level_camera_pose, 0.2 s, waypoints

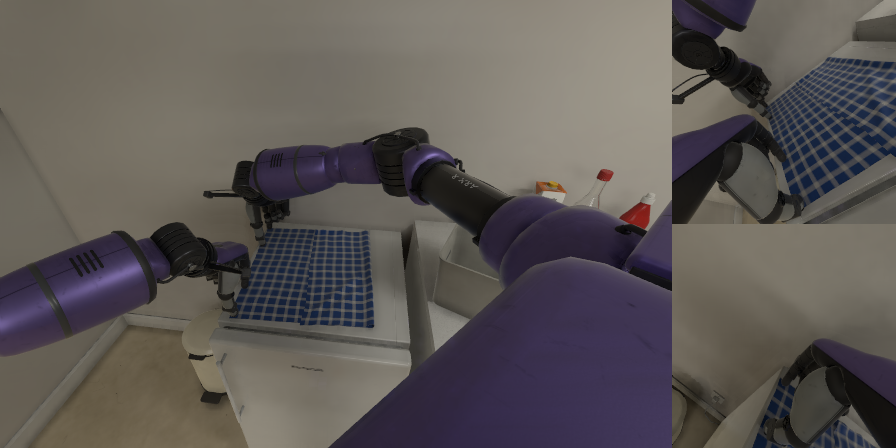R -266 696 952, 0 100 0, 7 0 100, 51, tips 26 29 218, 27 135 219, 11 76 130, -17 71 116, -37 68 105. L -285 695 628, 0 100 0, -5 0 -100, 51, tips 26 -29 218, 27 -135 219, 11 -76 130, -18 -71 115, -37 -68 105. Head -38 34. Camera 728, 0 57 82, 100 -1 0
R434674488500600500507500600051t500500500i500500500m500500500r500500500l500500500 L429674407500600500495500400051t500500500i500500500m500500500r500500500l500500500 E500500

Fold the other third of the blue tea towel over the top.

R433674488500600500507500600051r500500499l499500499 L429674407500600500495500400050i500501500m500500499r500499499l500500499 E500499
